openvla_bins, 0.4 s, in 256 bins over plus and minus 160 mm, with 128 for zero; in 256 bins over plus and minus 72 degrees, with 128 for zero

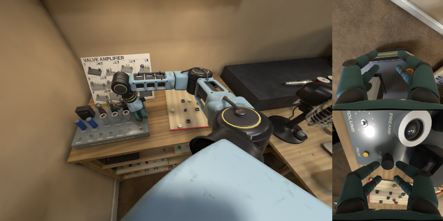R -130 22 603, 20 57 80, -31 -73 60, 33, tips 18 -24 131, 19 25 131, -19 22 130, -19 -22 130. L -215 866 555, 7 69 72, -60 -55 58, 40, tips 19 28 131, 19 -28 131, -19 -28 131, -19 27 131. Base. Head -47 50. Camera 1398, 0 -64 -77

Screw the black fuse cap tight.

123 125 131 128 92 84 74 128 128 128 128 128 128 128 129 128 128 127 128 128 128 128 128 128 128 91 128 128 128 128 128 128 128 128 128 128 128 128 128 128 128 128 128
